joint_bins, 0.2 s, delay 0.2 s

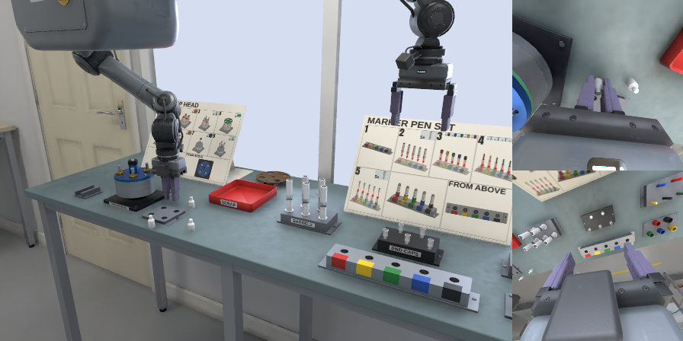R joints -44 121 17 102 -56 15 123, 434 -483 316, 0 0 -100, 0 -100 0, 94. L joints 49 42 -102 103 -54 -37 -22, 287 193 33, 0 0 -100, 27 -96 0, 17. Torso joints 655. Base. Camera -445 -729 496, 74 59 -32, 62 -79 -2

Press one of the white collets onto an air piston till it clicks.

128 128 128 128 128 128 128 255 128 133 136 137 116 127 162 0 128 128 128 128
